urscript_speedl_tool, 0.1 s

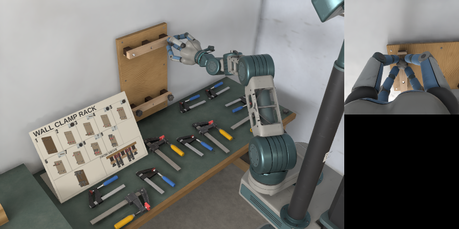R 7 703 1413, -66 0 75, -56 67 -49, 28, tips 0 -22 159, 25 0 158, 0 25 158, -22 0 158. Base. Camera 1119, 0 61 79, 100 0 0

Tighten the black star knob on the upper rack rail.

speedl(in_tool([0.000, 0.000, 0.000, 0.00, 0.00, 0.00]), a=5)
rq_move(238)
set_thumb([0.000, 0.042, -0.019])
set_index([-0.056, 0.000, -0.032])
set_middle([0.000, -0.057, -0.031])
set_ring([0.054, 0.000, -0.029])
set_base([0.000, 0.000, 0.00])
